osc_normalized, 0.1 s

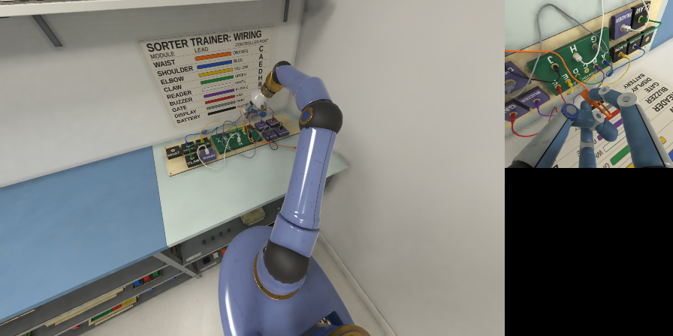R 660 -176 196, 42 38 -82, 62 54 57, 18, tips 0 28 99, 11 1 143, -11 1 143. Base. Camera 9 117 653, 57 -28 -77, -44 -90 0

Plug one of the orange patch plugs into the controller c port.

[0.100, 0.068, -0.048, 0.059, -0.086, -0.033, 0.95, 0.000, 0.000, 0.000, 0.000, 0.000, 0.000, 0.000, 0.000, 0.000, 0.000, 0.000, 0.000]
